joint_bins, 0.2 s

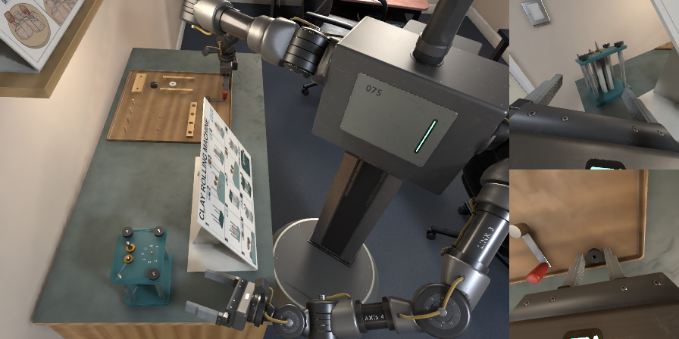R joints 130 91 81 86 59 1 -33, -158 -684 21, 0 0 -100, -81 -58 0, 37. L joints 57 4 -99 61 19 18 -144, 600 -182 121, 29 -96 0, -83 -25 -50, 110. Torso joints 780. Base. Camera 808 41 920, -56 -31 -77, -56 83 7

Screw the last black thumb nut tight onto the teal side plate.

128 128 128 127 127 129 141 73 128 128 128 128 128 128 128 255 128 128 128 128
